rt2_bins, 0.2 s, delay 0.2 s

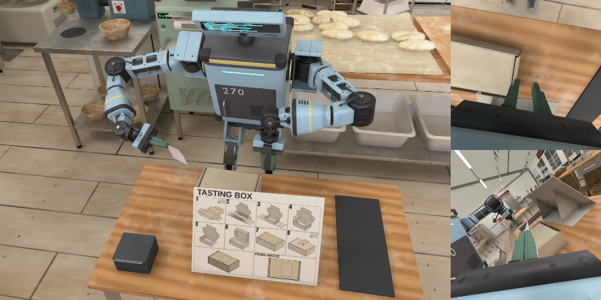R 423 -257 216, 25 97 1, 88 -23 -42, 0. L 406 149 161, 14 0 -99, 2 100 0, 26. Base. Camera 1493 292 1164, -74 -21 -64, -24 97 -4

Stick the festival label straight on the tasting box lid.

0 135 173 126 129 128 141 255 125 129 128 128 128 130 196 128 128 128
